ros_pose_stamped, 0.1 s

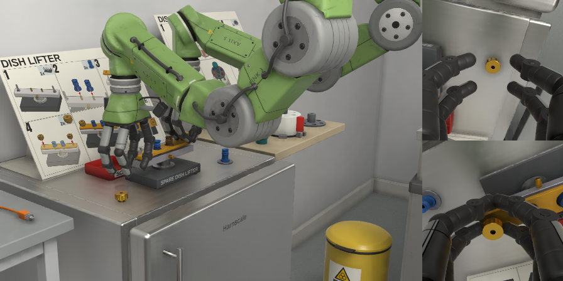R 492 -106 89, 0 0 -100, 43 90 0, 0, tips 18 -4 146, 18 6 146, -18 17 146, -18 -18 146. L 479 122 80, 0 0 -100, -7 100 0, 37, tips 18 26 146, 18 -26 146, -18 -27 146, -18 26 147. Base. Camera -214 927 422, 51 -82 -27, -85 -53 1
right_pose: {position: {x: 0.4918, y: -0.1064, z: 0.0889}, orientation: {x: -0.223, y: -0.975, z: -0.001, w: 0.001}}
right_gripper: {position: 0.0000}
right_thumb: {thumb_x: 0.0184, thumb_y: -0.0037, thumb_z: 0.1456}
right_index: {index_x: 0.0184, index_y: 0.0063, index_z: 0.1459}
right_middle: {middle_x: -0.0184, middle_y: 0.0173, middle_z: 0.1459}
right_ring: {ring_x: -0.0184, ring_y: -0.0176, ring_z: 0.1457}
left_pose: {position: {x: 0.4788, y: 0.1224, z: 0.0798}, orientation: {x: -0.037, y: 0.999, z: -0.001, w: 0.001}}
left_gripper: {position: 0.0365}
left_thumb: {thumb_x: 0.0184, thumb_y: 0.0262, thumb_z: 0.1465}
left_index: {index_x: 0.0184, index_y: -0.0264, index_z: 0.1465}
left_middle: {middle_x: -0.0184, middle_y: -0.0267, middle_z: 0.1461}
left_ring: {ring_x: -0.0184, ring_y: 0.0264, ring_z: 0.1468}
base: {forward: 0.0000, left: 0.0000, turn_left: 0.000}

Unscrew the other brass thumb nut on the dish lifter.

right_pose: {position: {x: 0.4914, y: -0.1091, z: 0.0902}, orientation: {x: -0.146, y: -0.989, z: 0.001, w: -0.002}}
right_gripper: {position: 0.0005}
right_thumb: {thumb_x: 0.0184, thumb_y: 0.0123, thumb_z: 0.1366}
right_index: {index_x: 0.0184, index_y: -0.0180, index_z: 0.1316}
right_middle: {middle_x: -0.0184, middle_y: -0.0083, middle_z: 0.1341}
right_ring: {ring_x: -0.0184, ring_y: 0.0074, ring_z: 0.1348}
left_pose: {position: {x: 0.4786, y: 0.1223, z: 0.0799}, orientation: {x: -0.037, y: 0.999, z: -0.001, w: 0.001}}
left_gripper: {position: 0.0366}
left_thumb: {thumb_x: 0.0183, thumb_y: 0.0262, thumb_z: 0.1465}
left_index: {index_x: 0.0184, index_y: -0.0265, index_z: 0.1464}
left_middle: {middle_x: -0.0184, middle_y: -0.0270, middle_z: 0.1464}
left_ring: {ring_x: -0.0184, ring_y: 0.0271, ring_z: 0.1466}
base: {forward: 0.0000, left: -0.0001, turn_left: 0.000}
